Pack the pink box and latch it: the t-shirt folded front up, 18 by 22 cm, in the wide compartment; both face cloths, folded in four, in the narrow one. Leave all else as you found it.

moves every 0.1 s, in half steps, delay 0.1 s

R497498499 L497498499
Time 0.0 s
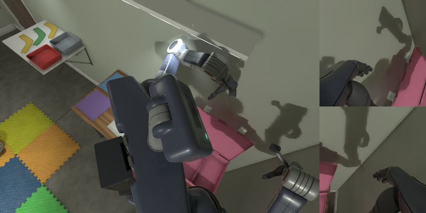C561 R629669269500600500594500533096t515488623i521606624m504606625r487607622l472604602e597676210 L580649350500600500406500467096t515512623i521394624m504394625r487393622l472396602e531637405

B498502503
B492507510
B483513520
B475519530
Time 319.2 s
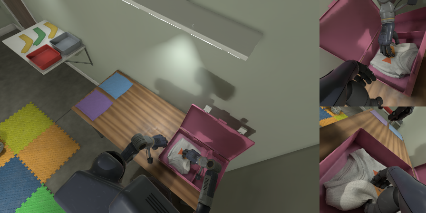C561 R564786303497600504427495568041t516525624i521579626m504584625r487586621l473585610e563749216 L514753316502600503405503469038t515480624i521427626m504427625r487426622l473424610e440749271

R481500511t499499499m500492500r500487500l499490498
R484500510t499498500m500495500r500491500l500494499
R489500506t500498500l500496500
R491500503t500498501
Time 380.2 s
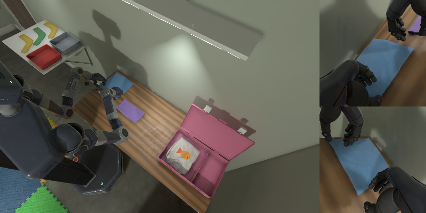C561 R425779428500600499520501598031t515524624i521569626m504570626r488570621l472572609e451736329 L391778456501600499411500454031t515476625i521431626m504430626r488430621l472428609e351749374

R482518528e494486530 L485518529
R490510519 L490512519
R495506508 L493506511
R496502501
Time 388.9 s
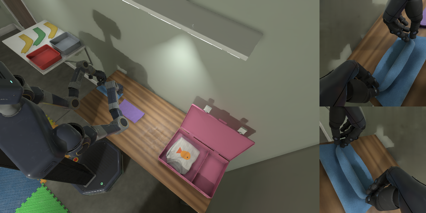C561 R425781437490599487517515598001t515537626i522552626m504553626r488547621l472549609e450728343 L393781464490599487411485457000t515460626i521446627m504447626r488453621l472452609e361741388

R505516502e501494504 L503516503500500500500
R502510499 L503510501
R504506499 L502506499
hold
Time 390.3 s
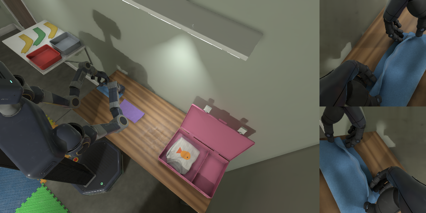C561 R427786439490598486516516597031t515524624i521570625m504569625r487569622l472570610e450728344 L394785465490599486411485457031t515476624i521430625m504431625r487431622l472428610e361741389

Ri500499500
hold
hold
hold
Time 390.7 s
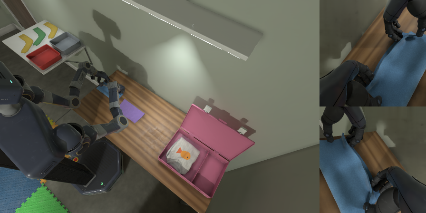C561 R427786439490598486516516597034t515522624i521571625m504571625r488571621l472573609e450728344 L394785465490599486411485457033t515478624i521429626m504429625r488429621l473426609e361741389

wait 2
R500498500 L500498500
R503496501502500499500 L501496504
R509492507506500498500 L506492511503500497500
R514490514507500495500 L512490517507500495500
R518484519508498493500 L516484520508502493500
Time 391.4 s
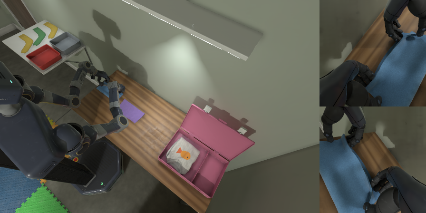C561 R428785440490599488516514598034t515522624i521571625m504571625r488571621l472573609e450727344 L395785467491599487411486457033t515478624i521429626m504429625r488429621l473426609e362740390

R521476522512494491500 L517476524512504491500
R520468514512490491500 L511466519512510491500
R513458495512486493500 L502456506509518490500
R513458478511480494500 L495458493508522493500
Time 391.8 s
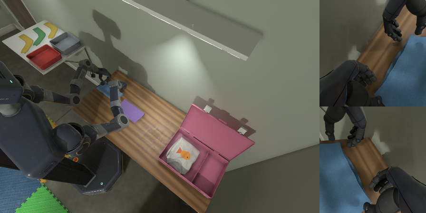C561 R432780445497600495513506599034t515522624i521571625m504571625r488571621l472573609e451726345 L399780472496600495409494460033t515478624i521429626m504429625r488429621l473426609e363739392

R519470465507476495500 L493472488507524495500
R519484470504480499500 L495486491503520497500
R510494486500490500500 L497494497501510497500
R501498496
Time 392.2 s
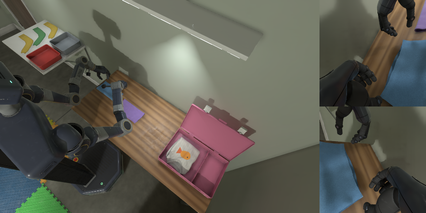C561 R436774439500600501498499600034t515522624i521571625m504571625r488571621l472573609e456728337 L398774471500600500403500475033t515478624i521429626m504429625r488429621l473426609e362738394

hold
hold
hold
R514496480500490500500 L497498492500510500500
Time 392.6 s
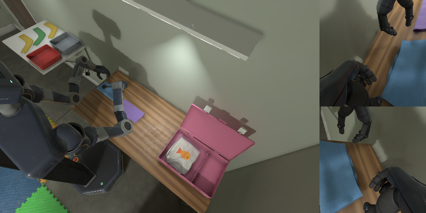C561 R436774439500600500496500600034t515522624i521571625m504571625r488571621l472573609e457728337 L397774471501600500403501476033t515478624i521429626m504429625r488429621l473426609e362738394

R526494461500482500500e524502466 L494496489500518500500
R532494452500482500500 L494494489500518500500
R530496453500482500500 L495496491500518500500
R530496453500482500500 L495498491500518500500
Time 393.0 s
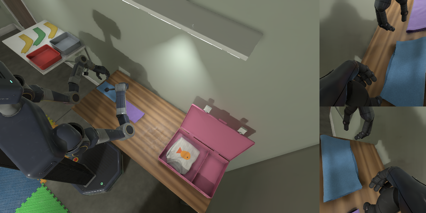C561 R440773434500600500488500599034t515522624i521571625m504571625r488571621l472573609e460729331 L397773470501600500401501485033t515478624i521429626m504429625r488429621l473426609e361738396

R530494455500482500500 L493498492500516500500
R530496455501482502500 L493496492500516500500
R530498455499484503500 L495496491500516500500
R530498453498484501500 L495498491500516500500
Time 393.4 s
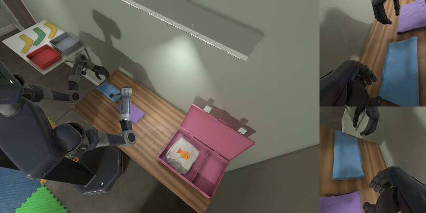C561 R447772423500600501473499596034t515522624i521571625m504571625r488571621l472573609e463731321 L395773468500600500400500499033t515478624i521429626m504429625r488429621l473426609e360737398

R530498453499484498500e514498467 L493500492500516500500
R528498454500482500500 L492498490500518500500
R530500455500480500500 L494498489500518500500
R529502456498478501500 L495500491500520500500
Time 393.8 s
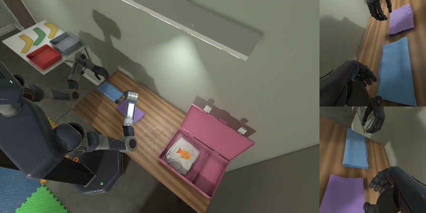C561 R454772413500600501461499592034t515522624i521571625m504571625r488571621l472573609e465731313 L394773466500600500401500512033t515478624i521429626m504429625r488429621l473426609e360736400

R529504456498476501500 L495504491500524500500
R530508455500476500500 L495506491500526500500
R530510455500476500500 L495508491500524500500
R529512456500476500500 L495510491500524500500
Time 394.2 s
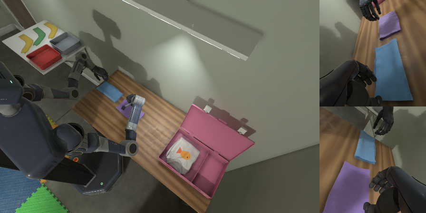C561 R461773403500600501445500584034t515522624i521571625m504571625r488571621l472573609e466731308 L393774465500600500404500529033t515478624i521429626m504429625r488429621l473426609e359735402

R529514457500476500500 L492512490500524500500
R527516458498478501500e511488490 L493514492500522500500
R526514461498478501500 L495514493500522500500
R524514466500480500500 L495512493500518500500
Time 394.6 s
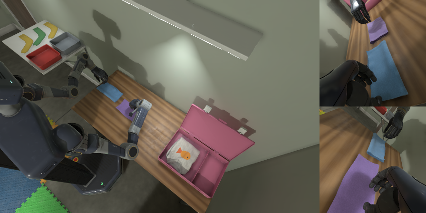C561 R467776394500600501431499572034t515522624i521571625m504571625r488571621l472573609e468730304 L392777463500600500411500546033t515478624i521429626m504429625r488429621l473426609e358733405

R518512472500484500500 L495508493500514500500
R510508481499490498500 L496506495500510500500
R506504487 L497504497500506500500
R502500493500498500500
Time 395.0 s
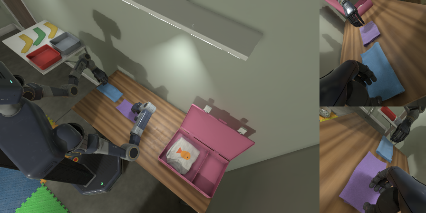C561 R472779388500600501423500563034t515522624i521571625m504571625r488571621l472573609e469729303 L391779462500600500417500556033t515478624i521429626m504429625r488429621l473426609e357732407

hold
hold
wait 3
R497500499 L499498498
hold
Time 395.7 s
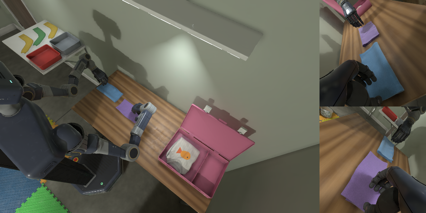C561 R472779388500600501422500563034t515522624i521571625m504571625r488571621l472573609e469729302 L391779462500600500418500557033t515478624i521429626m504429625r488429621l473426609e357732407

hold
R497498499
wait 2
L499502498500502500500
L499506498
L499510498500502500500
L499516496500502500500
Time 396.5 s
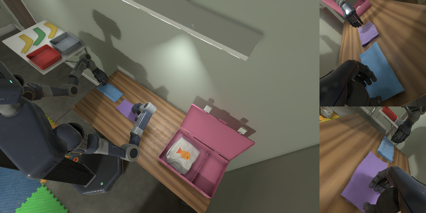C561 R472779388500600500422500563034t515522624i521571625m504571625r488571621l472573609e468729302 L391780462500600500418500557033t515478624i521429626m504429625r488429621l473426609e357732407

L498524494500504500500
L498528494500504500500
L499526496
L497520497
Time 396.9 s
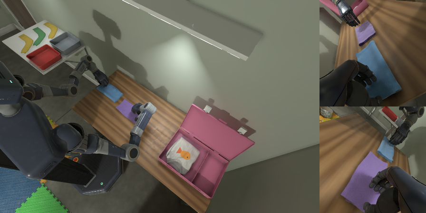C561 R472779388500600500422500563034t515522624i521571625m504571625r488571621l472573609e468729302 L391785461500600499419500559033t515478624i521429626m504429625r488429621l473426609e357732407

L497514497
L497508499
L497508499
Lm500499501
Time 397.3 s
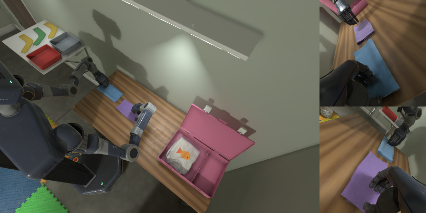C561 R472779387500600501422499563034t515522624i521571625m504571625r488571621l472573609e468729302 L391788461500600500420500559033t515477624i521430626m504430625r488429621l473426609e356732407

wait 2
Lt500495500i500506500m500504501r500504500l500506500
hold
Lt500495500m500505500r500504500
Lt500495500i500507500m500505500r500504500l500505500
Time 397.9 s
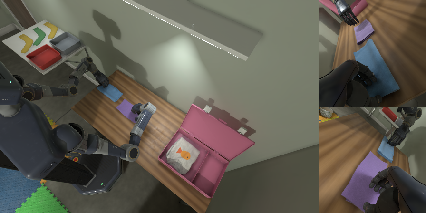C561 R472779387500600501422499563034t515522624i521571625m504571625r488571621l472573609e469729302 L392788461501600499420501559028t515474624i521432626m504432625r488432621l472431609e356732408

Lt500496500i500507500m500505500r500504500l500505500
Lt500496500i500507500m500505500r500504500
Lt500496500i500508499m500505500r500504500l500504500
Lt500495500i500508499m500505500r500504500l500504500
